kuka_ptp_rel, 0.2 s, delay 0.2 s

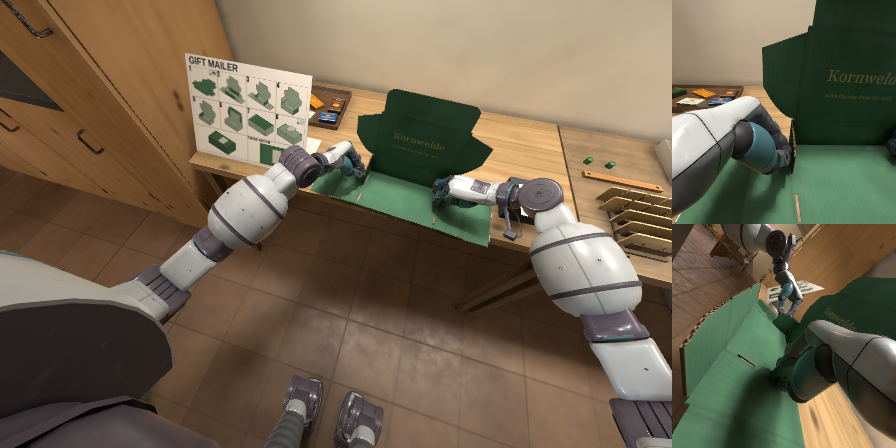R joints 46 38 -30 92 91 -53 -73, 718 -150 803, 32 31 -90, 14 92 37, 0, tips 18 50 150, 35 64 155, 5 68 155. L joints 35 30 -24 107 29 -47 50, 729 119 825, 22 -57 -79, -98 -16 -15, 0, tips 20 -52 152, 27 -64 154, 6 -60 153. Torso joints 487. Base. Head 18 59. Camera 173 21 1436, 49 16 -86, 31 -95 0

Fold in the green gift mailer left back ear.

R: PTP_REL {A1 0.01, A2 0.02, A3 0.01, A4 0.06, A5 -0.01, A6 0.00, A7 0.04}
R: GRIP(0.4)
L: PTP_REL {A1 -1.65, A2 -7.41, A3 1.14, A4 0.06, A5 -10.68, A6 -1.41, A7 5.60}
